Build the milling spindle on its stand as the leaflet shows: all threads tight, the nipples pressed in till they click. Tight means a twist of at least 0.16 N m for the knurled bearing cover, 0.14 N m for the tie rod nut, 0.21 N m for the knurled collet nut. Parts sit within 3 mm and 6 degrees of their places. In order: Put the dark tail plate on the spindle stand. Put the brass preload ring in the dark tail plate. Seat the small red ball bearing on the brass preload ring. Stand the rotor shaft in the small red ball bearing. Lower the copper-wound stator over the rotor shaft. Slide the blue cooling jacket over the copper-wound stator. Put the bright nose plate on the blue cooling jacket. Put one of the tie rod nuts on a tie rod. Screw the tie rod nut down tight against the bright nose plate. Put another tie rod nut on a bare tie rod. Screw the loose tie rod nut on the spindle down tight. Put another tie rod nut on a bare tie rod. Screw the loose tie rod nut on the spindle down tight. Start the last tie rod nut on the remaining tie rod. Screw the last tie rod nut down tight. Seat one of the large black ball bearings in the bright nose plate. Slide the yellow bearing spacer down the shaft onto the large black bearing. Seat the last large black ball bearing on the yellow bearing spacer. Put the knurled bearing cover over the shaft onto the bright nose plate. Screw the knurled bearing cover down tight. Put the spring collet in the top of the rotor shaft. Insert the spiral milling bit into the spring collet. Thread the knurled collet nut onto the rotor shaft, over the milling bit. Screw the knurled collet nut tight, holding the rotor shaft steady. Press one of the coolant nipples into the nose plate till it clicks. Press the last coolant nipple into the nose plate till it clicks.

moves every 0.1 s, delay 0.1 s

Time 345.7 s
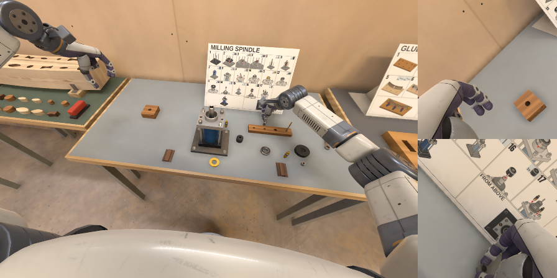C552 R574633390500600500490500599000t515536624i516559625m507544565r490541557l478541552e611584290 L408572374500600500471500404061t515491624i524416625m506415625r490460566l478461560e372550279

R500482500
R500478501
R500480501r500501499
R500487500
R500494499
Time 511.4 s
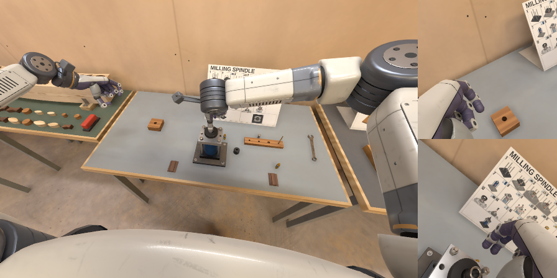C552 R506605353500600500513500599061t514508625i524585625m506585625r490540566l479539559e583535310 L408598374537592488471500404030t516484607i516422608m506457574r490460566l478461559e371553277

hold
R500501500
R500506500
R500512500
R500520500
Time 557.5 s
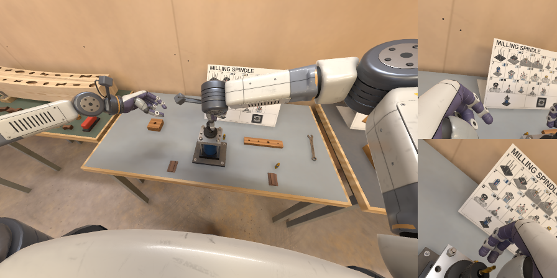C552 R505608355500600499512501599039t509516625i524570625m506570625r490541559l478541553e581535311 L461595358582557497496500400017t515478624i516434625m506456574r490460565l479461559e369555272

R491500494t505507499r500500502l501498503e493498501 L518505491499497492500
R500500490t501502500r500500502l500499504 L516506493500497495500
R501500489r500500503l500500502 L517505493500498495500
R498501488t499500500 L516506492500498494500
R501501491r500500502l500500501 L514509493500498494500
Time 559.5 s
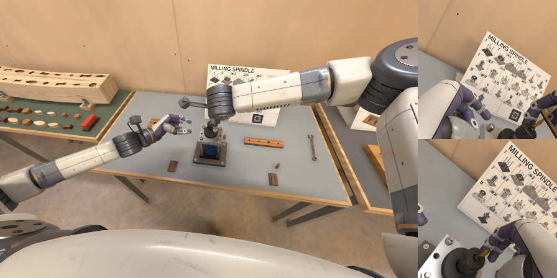C552 R511608352500600500512500599032t515524624i524571625m506571625r490541566l479539560e585534309 L483609350595529508508500400021t515478624i515429625m506457574r490460566l478461560e376586270

R462500510e466500509
R467500493
R486500482t509508500 L499500500
R517500481t503503500
R536500489r500499500e533495491
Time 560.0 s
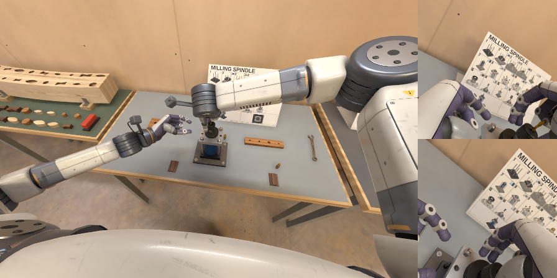C552 R502608350500600500512500599032t515524624i524570625m506571625r490541566l479539560e577535311 L483609350595529508508500400021t515478624i515429625m506457574r490460566l478461560e377586270

R533501506t499500500e527496492
R513501518
R484500519
R463500510
R467500494
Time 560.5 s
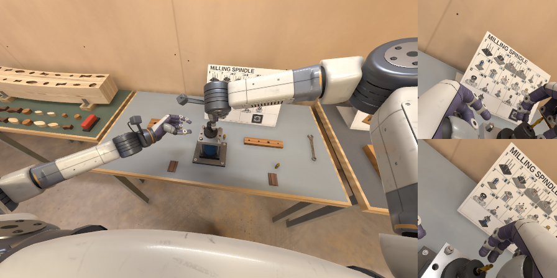C552 R507609355500600499512501599036t509519624i524570625m506570625r490540566l479539560e583535310 L483609350595529508508500400021t515478624i515429625m506457574r490460566l478461560e376586270

R486499482t508507500e491496501
R517500481e517494495
R536500489t501501500e532495491
R533501506e528497492
R514501518
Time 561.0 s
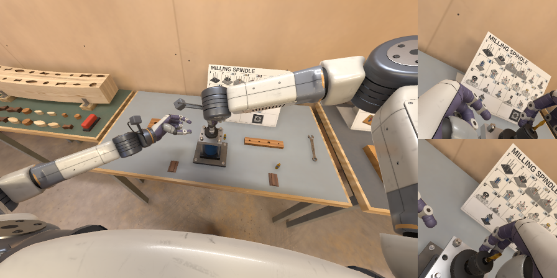C552 R510608350500600500512500599034t516524625i525574626m506571625r490540566l479539560e583534310 L483609350595529508508500400021t515478624i515429625m506457574r490460566l478461560e377586270

R484500519
R463501510
R467500493
R486499482t507507499e491496501
R516500481e516493495
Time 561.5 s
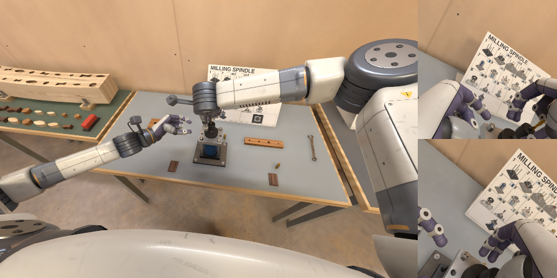C552 R501608353500600500512500599033t515522625i524570625m506570625r490540566l479539560e577536311 L483609350595529508508500400021t515478624i515429625m506457574r490460566l478461560e377586270

R536500488e532495491
R531501494e527497492
R514501496t499499500m500497499
Ri499496499m500499500
Ri499496499
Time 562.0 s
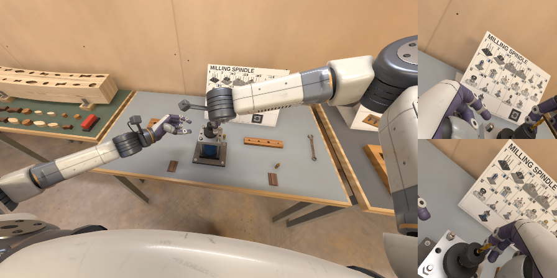C552 R511608349500600500512500599033t515524624i524573626m506570625r490540566l479539560e585533309 L483609350595529508508500400021t515478624i515429625m506457574r490460566l478461560e376586270

hold
Ri500495499
R501499506
R502500517
R491500521
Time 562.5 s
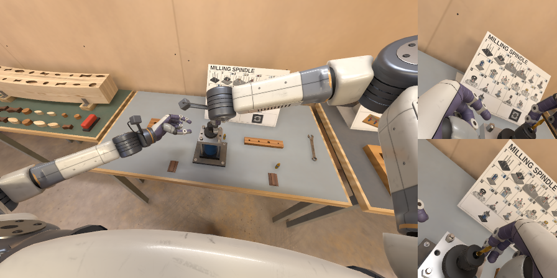C552 R511608351500600500513500599031t515523624i523568625m506570625r490540566l479539560e586533309 L483609350595529508508500400021t515478624i515429625m506457574r490460566l478461560e376586270

R472501516i500501501
R471500504i500502501
R491499492t508506501e494497501
R509500489t506508500i500501500e509495497
R511500492t502503500e510496497
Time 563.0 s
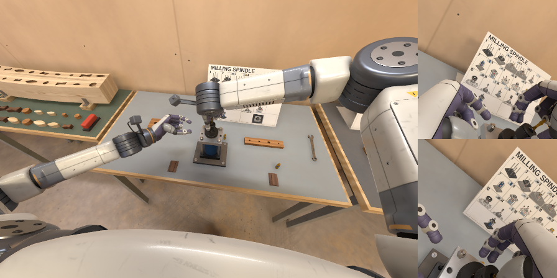C552 R505609353500600500512500599032t515523624i523569625m506570625r490540566l479539560e579535311 L483609350595529508508500400021t515478624i515429625m506457574r490460566l478461560e377586270

Rt499500500
Rt499499500
hold
hold
R489500496
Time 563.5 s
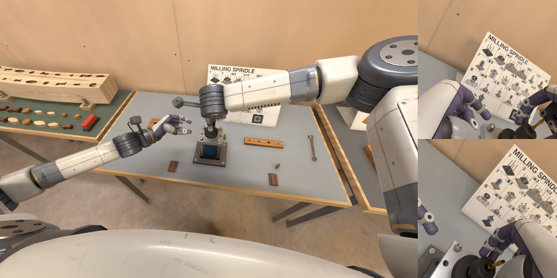C552 R506609352500600500512500599031t515524624i523570625m506570625r490540566l479539560e581534310 L483609350595529508508500400021t515478624i515429625m506457574r490460566l478461560e377586270

R484500492
R503500491
R528500494
R531500506m500494499e526497492
R515500518e506500498
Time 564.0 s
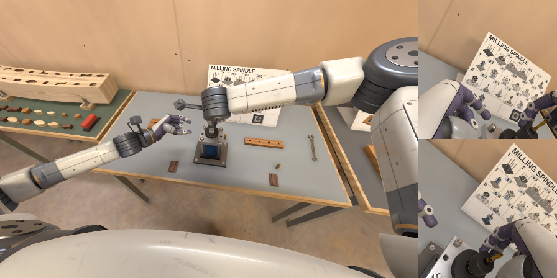C552 R510609350500600500512500599034t515523624i524574626m506571626r490540566l479539560e584534309 L483609350595529508508500400021t515478624i515429625m506457574r490460566l478461560e377586270

R485500519m500499500e481503506
R464501510m500501500e468503509
R467500493
R486499482t507508500
R517500481t502503500
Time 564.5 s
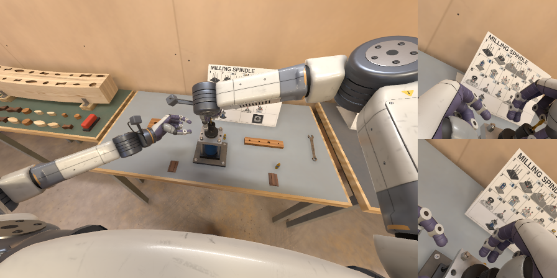C552 R501608353500600500512500599033t514522624i523570625m507570625r490540566l479539560e577535311 L483609350595529508508500400021t515478624i515429625m506457574r490460566l478461560e377586270

R537500490
R533501506e527497492
R513501518m499497499e507499498
R483500519e481503506
R464501509e467503509
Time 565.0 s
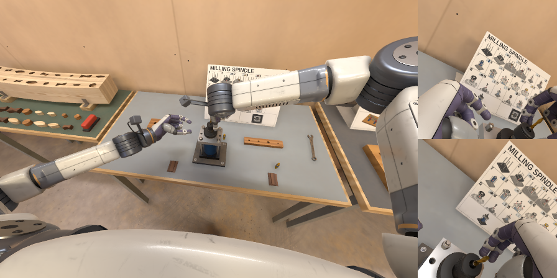C552 R510609355500600500513500599031t515524624i524570625m506570625r490540566l479539560e585534309 L483609350595529508508500400021t515478624i515429625m506457574r490460566l478461560e376586271

R468500493
R486499482
R516500481
R536500490
R533501506
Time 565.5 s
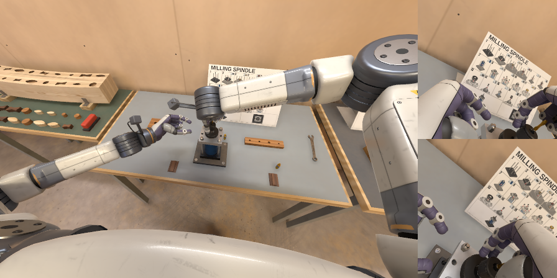C552 R506608350500600500512500599034t515523625i524571626m506575626r490540566l479539560e580534311 L483609350595529508508500400021t515478624i515429625m506457574r490460566l478461560e377586270

R513501518e507500498
R484500519e483500505
R463500510e466501509
R467500493
R486499482t508508500
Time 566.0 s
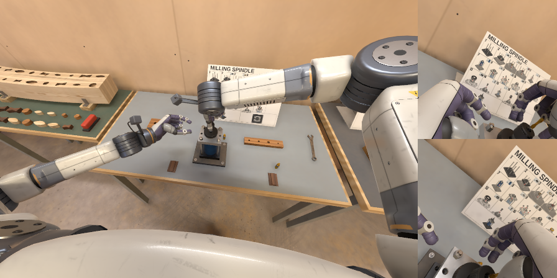C552 R502609355500600500512500599036t512519625i523570625m506570625r490540566l479539560e579535311 L483609350595529508508500400021t515478624i515429625m506457574r490460566l478461560e376586270

R517500481t502503500
R536500490
R533501506t499499500m500495499e527497492
R513501518
R483500519
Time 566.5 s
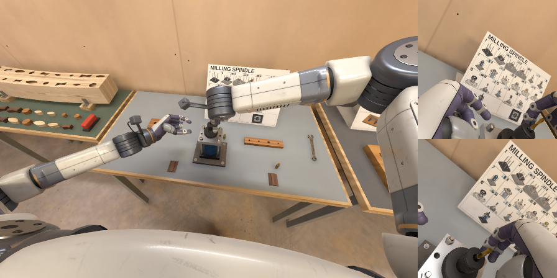C552 R511608352500600500512500599031t515524625i524571626m506570625r490540566l479539560e585534309 L483609350595529508508500400021t515478624i515429625m506457574r490460566l478461560e376586270

R463501510
R468500493e472501507
R487499482t508508499e491495501
R517500481t503504499e517494495
R536500489t500501500e533496491
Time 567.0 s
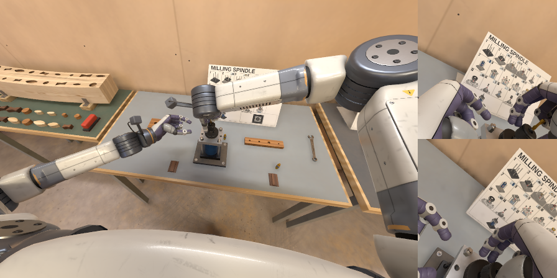C552 R502609350500600500512500599032t515523624i523570625m507571625r490540566l479539560e577534311 L483609350595529508508500400021t515478624i515429625m506457574r490460566l478461560e377586270

R533501506e526500493
R514501518e509503498
R483501519e481504506
R463501510e467503509
R467500493
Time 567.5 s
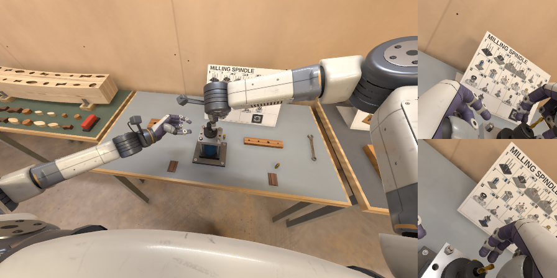C552 R506609355500600499512501599036t508519624i523570625m507570625r490540566l479539560e582534310 L483609350595529508508500400021t515478624i515429625m506457574r490460566l478461560e376586270

R486499482t509508500
R516500481t503503500
R537499490t501501500
R534501506t499500500e527497492
R514501518
